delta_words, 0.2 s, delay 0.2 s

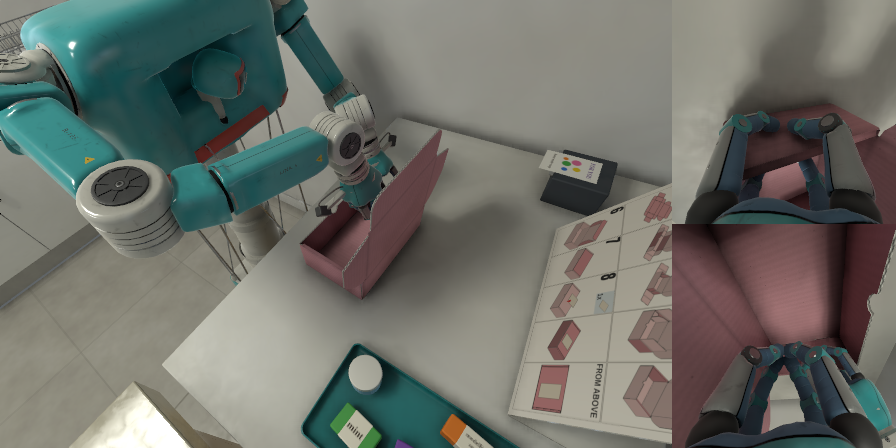R 25 495 451, 27 95 14, 13 -18 98, 3, tips 0 -8 124, 8 0 124, 0 8 124, -8 0 124. L 59 562 546, 28 94 -22, 96 -25 15, 11, tips 0 14 119, 15 0 119, 0 -10 117, -11 0 117. Base. Camera 605, -8 76 64, 99 11 0

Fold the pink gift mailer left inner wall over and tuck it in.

R right 30 down 3 away 6 tipnear 5 ccw 14 tipright 3 close 3t500522486i471500479m500470479r529500479 L right 1 down 16 ccw 1 tipleft 1 close 11t500485491i474500483m500520487r521500486
